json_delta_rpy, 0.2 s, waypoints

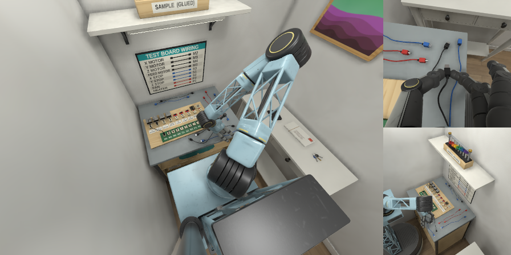R 405 -239 69, 4 -64 -77, -100 -7 1, 9, tips 0 -16 175, 30 99 174, 0 16 178, -30 100 174. Base. Camera 5 177 900, 50 -20 -84, -37 -93 0

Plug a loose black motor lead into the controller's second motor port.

{"arm": {"position": {"x": 0.5, "y": 22.8, "z": 23.3}, "rotation": {"roll": -3.8, "pitch": -0.2, "yaw": -2.5}, "grip": 0.00, "thumb": {"thumb_x": 0.0, "thumb_y": 15.7, "thumb_z": -6.8}, "index": {"index_x": 0.0, "index_y": -4.0, "index_z": 2.0}, "middle": {"middle_x": 0.0, "middle_y": -26.0, "middle_z": -12.0}, "ring": {"ring_x": 0.0, "ring_y": -4.0, "ring_z": 2.0}}, "base": {"forward": 0.1, "left": 0.0, "turn_left": 0.0}}
